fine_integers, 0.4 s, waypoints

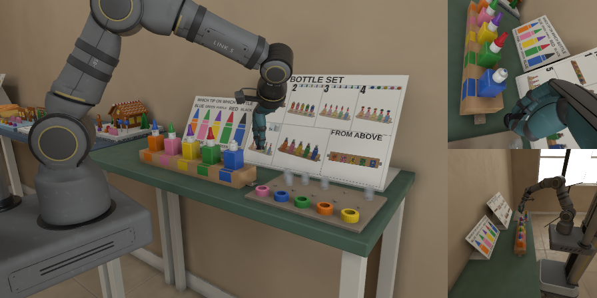R 471 -128 122, 0 0 -100, 58 82 0, 6, tips 13 30 104, 20 49 105, 5 48 105. Base. Camera -97 -661 329, 62 74 -28, 76 -65 -4
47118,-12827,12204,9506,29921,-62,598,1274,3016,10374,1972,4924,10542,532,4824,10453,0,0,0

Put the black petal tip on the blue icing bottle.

45371,-4757,14406,9479,30001,0,0,1380,3750,10134,1903,4533,10350,517,4482,10305,4,-29,1
